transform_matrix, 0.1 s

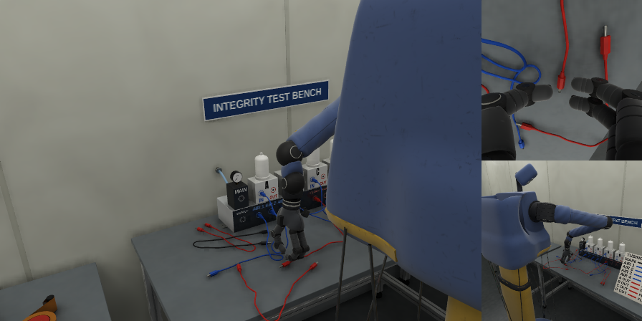R 534 -41 43, -1 14 -99, -100 5 1, 24, tips 0 -24 159, 15 22 160, -15 22 160. Base. Camera -361 719 799, 79 -52 -32, -57 -82 -6
matrix: -0.048 -0.999 -0.006 0.534 -0.989 0.047 0.142 -0.041 -0.141 0.013 -0.990 0.043; gripper: 0.024; thumb: 0.000 -0.024 0.159; index: 0.015 0.022 0.160; middle: -0.015 0.022 0.160
base: 0.000 0.000 0.000

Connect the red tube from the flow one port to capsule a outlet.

matrix: -0.064 -0.998 0.008 0.534 -0.988 0.065 0.144 -0.040 -0.144 0.001 -0.990 0.017; thumb: 0.000 -0.024 0.158; index: 0.015 0.023 0.160
